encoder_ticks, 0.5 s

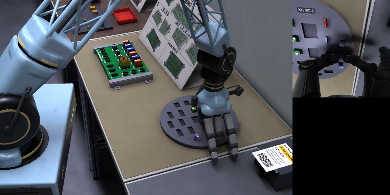R joints -21 40 8 117 -17 25 118, 572 257 34, 1 -3 -100, 27 -96 3, 8, tips 0 -17 158, 30 115 165, 0 14 160, -30 108 170. Torso joints 580. Camera 346 -684 919, 2 79 -62, 100 -3 0
1813,2502,2142,3380,1850,2327,3385,8,0,-17,158,30,115,165,0,14,160,-30,108,170,580

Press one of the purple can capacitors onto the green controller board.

1820,2470,2152,3384,1863,2356,3373,0,0,-11,155,30,99,173,0,4,155,-30,108,170,580
